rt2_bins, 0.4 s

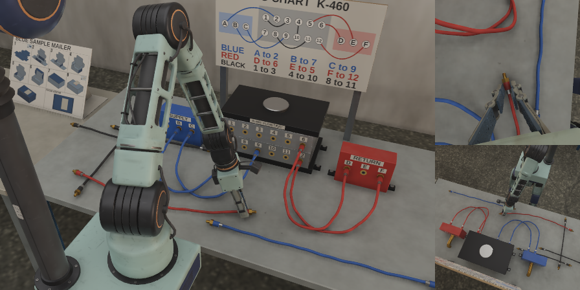R 412 -104 875, 10 -26 -96, -93 -36 0, 18. Base. Camera -427 -351 1782, 74 29 -61, 37 -93 0

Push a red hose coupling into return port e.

0 133 121 190 128 129 134 255 128 128 128
